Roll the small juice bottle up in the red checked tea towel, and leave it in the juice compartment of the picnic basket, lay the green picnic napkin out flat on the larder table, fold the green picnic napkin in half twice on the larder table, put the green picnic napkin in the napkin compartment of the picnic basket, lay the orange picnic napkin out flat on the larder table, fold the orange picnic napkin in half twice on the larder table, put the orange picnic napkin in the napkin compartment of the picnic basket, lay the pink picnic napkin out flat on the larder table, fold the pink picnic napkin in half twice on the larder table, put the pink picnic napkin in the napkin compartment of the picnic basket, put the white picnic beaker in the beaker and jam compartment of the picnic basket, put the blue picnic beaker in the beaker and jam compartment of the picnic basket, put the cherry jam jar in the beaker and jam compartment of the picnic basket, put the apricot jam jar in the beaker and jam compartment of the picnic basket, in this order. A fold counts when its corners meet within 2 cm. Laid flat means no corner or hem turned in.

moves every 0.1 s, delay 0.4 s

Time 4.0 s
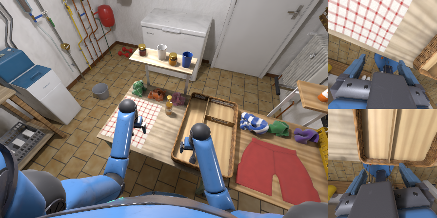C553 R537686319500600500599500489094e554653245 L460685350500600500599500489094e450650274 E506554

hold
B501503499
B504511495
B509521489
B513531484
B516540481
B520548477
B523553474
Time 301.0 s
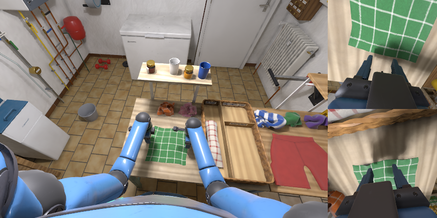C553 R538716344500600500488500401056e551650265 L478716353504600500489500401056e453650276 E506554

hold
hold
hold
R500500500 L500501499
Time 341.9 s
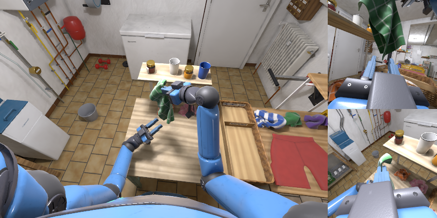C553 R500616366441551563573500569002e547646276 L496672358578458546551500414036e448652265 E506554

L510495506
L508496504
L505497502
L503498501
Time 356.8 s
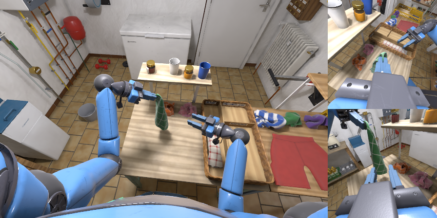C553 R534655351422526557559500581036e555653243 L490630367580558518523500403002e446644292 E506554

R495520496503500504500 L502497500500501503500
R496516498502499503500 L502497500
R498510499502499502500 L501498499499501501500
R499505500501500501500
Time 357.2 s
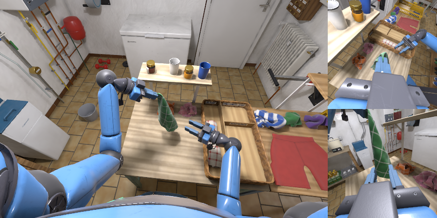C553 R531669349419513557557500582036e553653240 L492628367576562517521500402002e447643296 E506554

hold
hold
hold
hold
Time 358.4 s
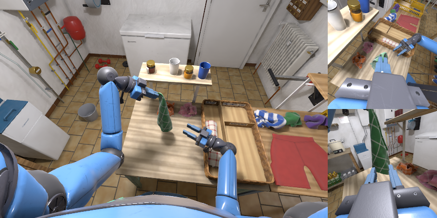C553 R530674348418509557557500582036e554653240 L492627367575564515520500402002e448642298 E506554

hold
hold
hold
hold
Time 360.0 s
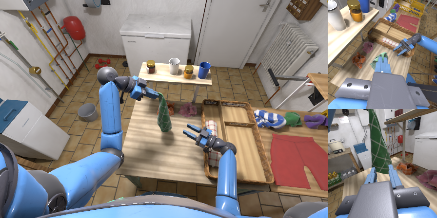C553 R530674348418509557557500582036e554653240 L492627367575564515520500402002e448642298 E506554

hold
hold
hold
hold
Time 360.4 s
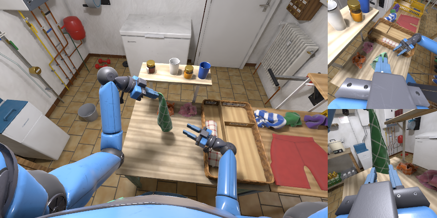C553 R530674348418509557557500582036e554653240 L492627367575564515520500402002e448642298 E506554

hold
hold
hold
hold
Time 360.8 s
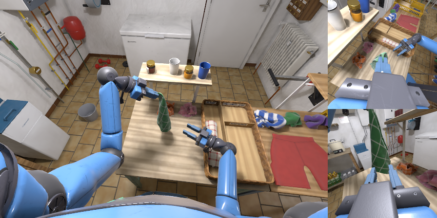C553 R530674348418509557557500582036e554653240 L492627367575564515520500402002e448642298 E506554

hold
hold
hold
hold
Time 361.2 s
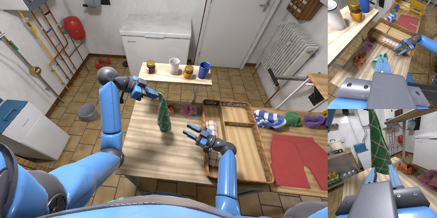C553 R530674348418509557557500582036e554653240 L492627367575564515520500402002e448642298 E506554

hold
hold
hold
hold
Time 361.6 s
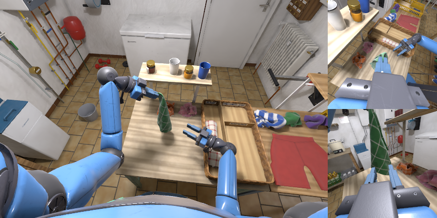C553 R530674348418509557557500582036e554653240 L492627367575564515520500402002e448642298 E506554

hold
hold
hold
hold
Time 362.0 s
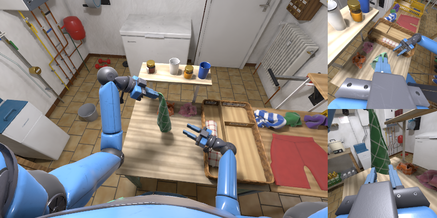C553 R530674348418509557557500582036e554653240 L492627367575564515520500402002e448642298 E506554

hold
hold
hold
L500499500500499500500
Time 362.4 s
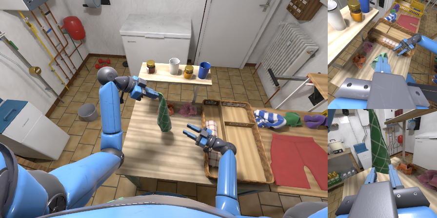C553 R530674348418509557557500582036e554653240 L492627367575564515520500402002e448642298 E506554

L501499500500496500500
L502498500500493500500
L503498499500490500500
L503498500500487501500
L503498500500485501500
L503498500500485500500
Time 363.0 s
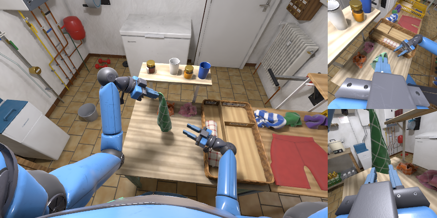C553 R530674348418509557557500582036e554653240 L493627367575564519524500403002e448642297 E506554

L503498500500486500500
L503498500499486501500
L503498500499485501500
L503498501500485500500
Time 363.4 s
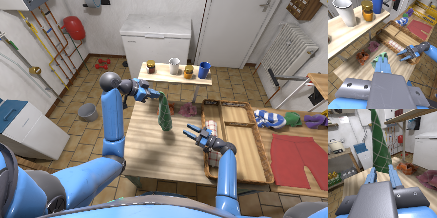C553 R530674348418509557557500582036e554653240 L494626367569565533544500410002e450644292 E506554

L503498500500485500500
L503498500500485501500
L503498500500485501500
L502498500500484500500
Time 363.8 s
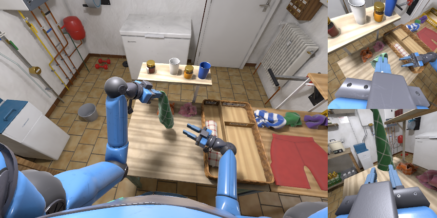C553 R530674348418509557557500582036e554653240 L495625367559566547563499422002e452646288 E506554

L501499500500484500500
L501499500500485500500
L502499500500485500500
L502500501500485501500
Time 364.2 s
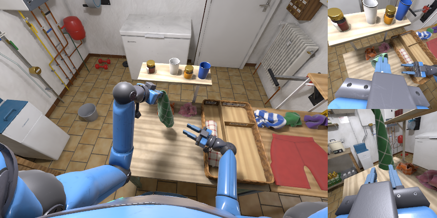C553 R530674348418509557557500582036e554653240 L497624368546566559579500439002e455647284 E506554

L501500501500484500500
L501500500500484500500
L501500499500486500500
L501500500500486500500
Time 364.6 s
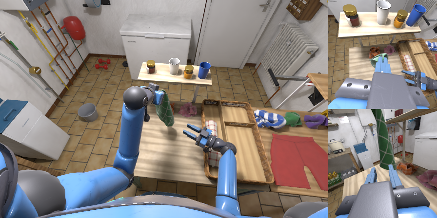C553 R530674348418509557557500582036e554653240 L497624368531566568591500459002e459648282 E506554

L500499500500485500500
L500499499500485500500
L501500499500486500500
L501500499500486500500
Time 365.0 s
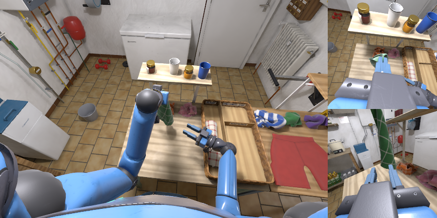C553 R530674348418509557557500582036e554653240 L497624368514566573598500481002e463647281 E506554

L501499499500488500500
L501500499499491500500
hold
L500500500500498500500
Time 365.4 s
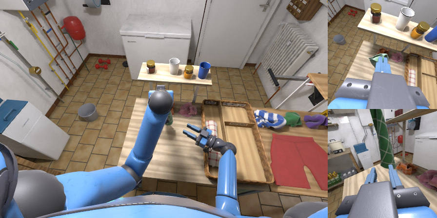C553 R530674348418509557557500582036e554653240 L498624368498566575600500504002e467646282 E506554

hold
hold
hold
hold
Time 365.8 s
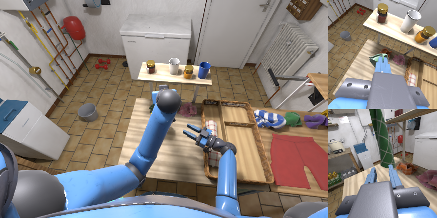C553 R530674348418509557557500582036e554653240 L498624367490567574599499515002e471645283 E506554

hold
hold
hold
hold
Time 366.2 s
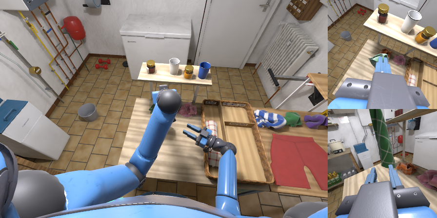C553 R530674348418509557557500582036e554653240 L498624367489567574599499515002e471645283 E506554

hold
hold
hold
hold
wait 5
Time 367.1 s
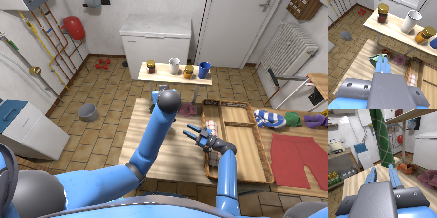C553 R530674348418509557557500582036e554653240 L498624367489567574599499515002e471645283 E506554

hold
hold
hold
L499500500500499499500
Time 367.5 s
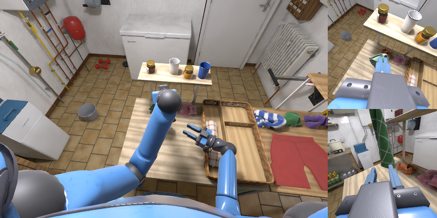C553 R530674348418509557557500582036e554653240 L498624367489567574599499515002e471645283 E506554

L499500500500499497500
L500500500499498494500
L500500501499496491500
L500500501499495488500
L500500500499494486500
L500500500498494486500
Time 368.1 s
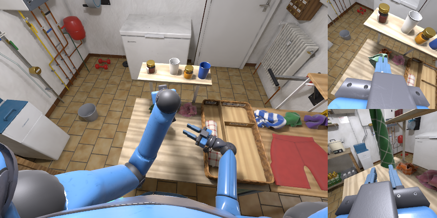C553 R530674348418509557557500582036e554653240 L498624367490567573599496516002e470645283 E506554

L501500501498494486500
L501500501499494486500
L500500501499495486500
L500500501499495486500
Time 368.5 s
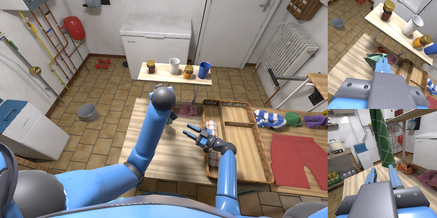C553 R530674348418509557557500582036e554653240 L498625368497570571594478525002e469645284 E506554

L500500501499494485500
L500500500498494485500
L500499501498494485500
L501499501499494486500
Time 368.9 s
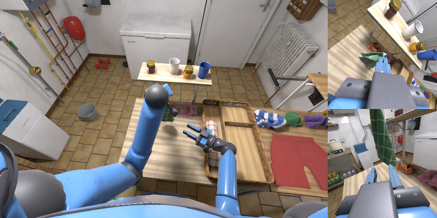C553 R530674348418509557557500582036e554653240 L498625368508571570584457534002e467645285 E506554

L501499501499494486500
L500499501499494487500
L500499501498494487500
L500499501497494486500
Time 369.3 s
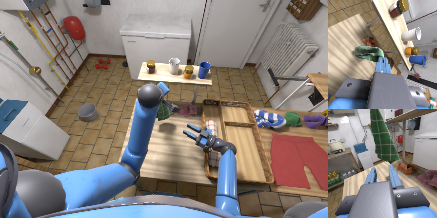C553 R530674348418509557557500582036e554653240 L498625369516571569570443542002e465646285 E506554

L500500501495494487500
L500500501494494488500
L500500501493494489500
L500500500492494490500
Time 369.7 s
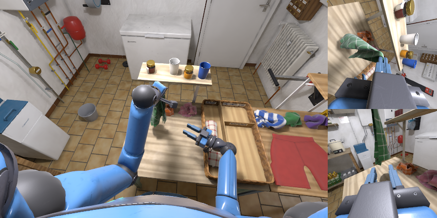C553 R530674348418509557557500582036e554653240 L498625369524569569553431550002e462646284 E506554

L500500500491493490500
L500501501490493489500
L500501501490494489500
L500500500491494489500
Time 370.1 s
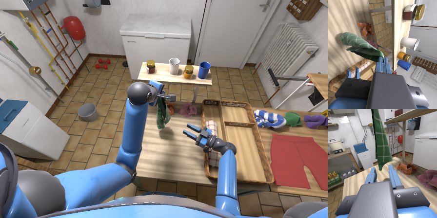C553 R530674348418509557557500582036e554653240 L498625370531570564535429561002e461646286 E506554

L500499500491494490500
L501499500491494490500
L501500500491493490500
L501500500491493489500
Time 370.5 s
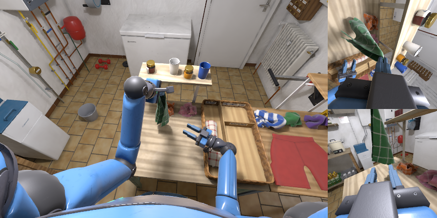C553 R530674348418509557557500582036e554653240 L498625370536574557517435574002e460645290 E506554

L500499500491494489500
L500500500491494489500
L500500501490493489500
L501499501490493489500
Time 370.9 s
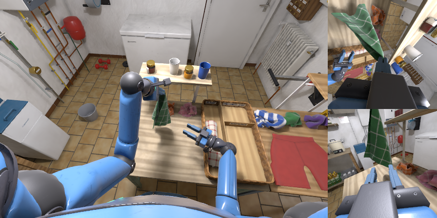C553 R530674348418509557557500582036e554653240 L499625370543575550499445583002e459643293 E506554

L501499501491494490500
L501499501492494490500
L501499501492494489500
L500499501491493489500
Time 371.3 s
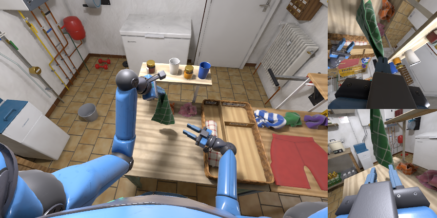C553 R530674348418509557557500582036e554653240 L499625370550574544482459590002e457643295 E506554

L500499500491493490500
L500498500492494491500
L501499501493496492500
L501499501495497494500
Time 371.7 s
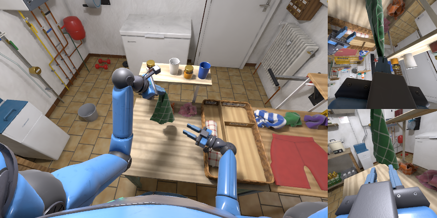C553 R530674348418509557557500582036e554653240 L499625371558571539468476592002e455642296 E506554

hold
L500500500499499499500
hold
hold
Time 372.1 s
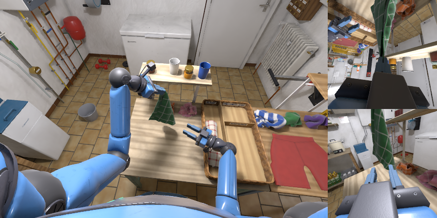C553 R530674348418509557557500582036e554653240 L500624371565567536458492590002e454643296 E506554

hold
hold
hold
hold
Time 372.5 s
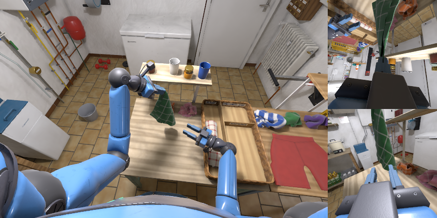C553 R530674348418509557557500582036e554653240 L500624371565567536457493590002e453643296 E506554

hold
hold
hold
hold
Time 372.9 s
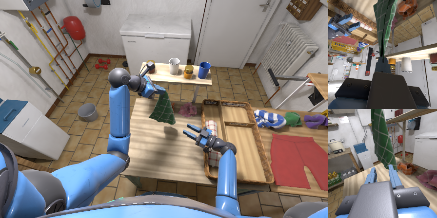C553 R530674348418509557557500582036e554653240 L500624371565567536457493590002e453643296 E506554

hold
hold
hold
hold
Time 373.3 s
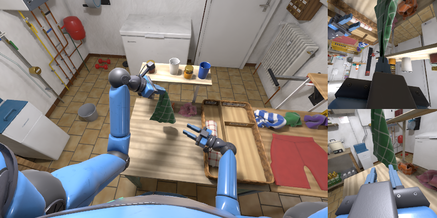C553 R530674348418509557557500582036e554653240 L500624371565567536457493590002e453643296 E506554

hold
hold
hold
hold
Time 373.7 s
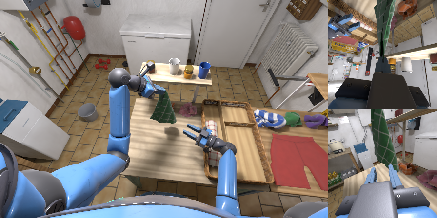C553 R530674348418509557557500582036e554653240 L500624371565567536457493590002e453643296 E506554

hold
hold
hold
hold
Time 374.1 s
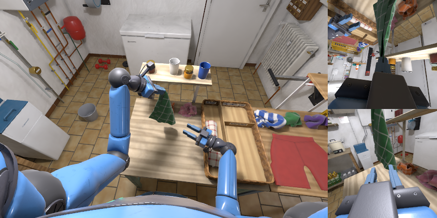C553 R530674348418509557557500582036e554653240 L500624371565567536457493590002e453643296 E506554

hold
hold
hold
hold
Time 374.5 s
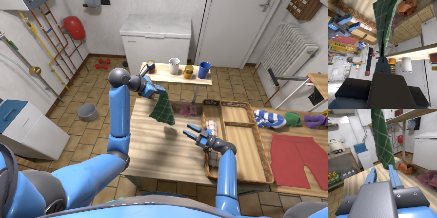C553 R530674348418509557557500582036e554653240 L500624371565567536457493590002e453643296 E506554

hold
hold
hold
hold
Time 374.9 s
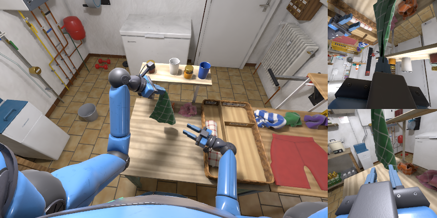C553 R530674348418509557557500582036e554653240 L500624371565567536457493590002e453643296 E506554

hold
hold
hold
hold
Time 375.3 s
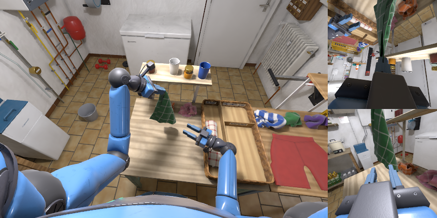C553 R530674348418509557557500582036e554653240 L500624371565567536457493590002e453643296 E506554

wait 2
L499499500501500501500
L498499499502501503500
L496500499503501504500
L495501499505501507500
L494501499507502509500
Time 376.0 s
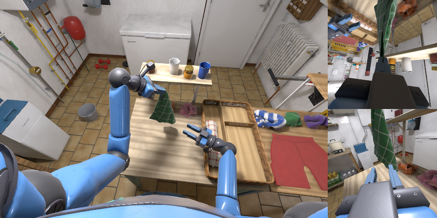C553 R530674348418509557557500582036e554653240 L500624371565567536457493590002e453643296 E506554

L493500499508502511500
L493500499509502512500
L493500500509503512500
L493501500509503512500
